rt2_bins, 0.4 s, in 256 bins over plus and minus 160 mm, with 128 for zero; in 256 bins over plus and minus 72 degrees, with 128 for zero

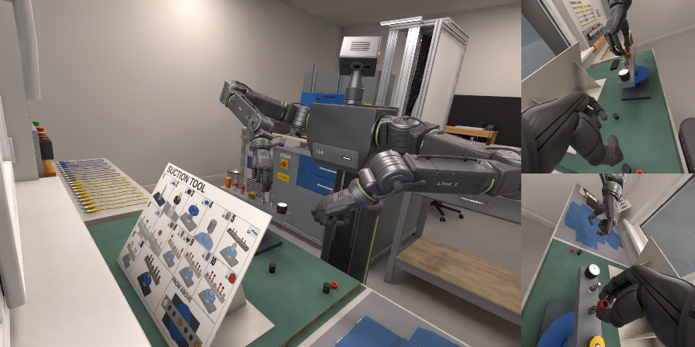R 438 -30 1008, 0 0 -100, 55 84 0, 12, tips 12 25 105, 20 48 105, 5 51 105, -8 34 52, -18 33 47. L 440 211 982, -21 -15 -96, -57 82 0, 17, tips 14 -19 90, 14 -60 92, 5 -37 62, -8 -34 55, -18 -33 50. Base. Camera 998 533 1273, -66 -70 -27, -74 67 8

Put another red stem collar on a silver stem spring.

0 128 128 124 128 128 128 255 127 128 128 128 127 128 128 128 128 128 128 127 128 128 128 128 128 128 128 128 128 200 128 128 128 128 128 128 128 128 128 128 128 128 128 128 128 128 128 128
